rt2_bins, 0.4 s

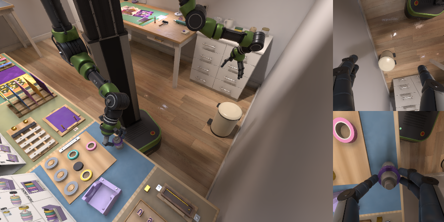R 431 -232 71, 0 2 -100, -28 96 2, 42, tips 0 -30 145, 12 29 146, -12 30 146. L 443 594 168, 0 0 -100, -100 0 0, 126, tips 0 75 145, 12 -74 147, -12 -74 147. Base. Camera 882 -278 761, -51 40 -76, 59 81 3

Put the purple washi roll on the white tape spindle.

0 128 128 120 128 128 128 199 128 128 128 128 128 128 128 128 128 128 128 128 128 128 128 0 128 128 128 128 128 128 128 128 128 128 128 128
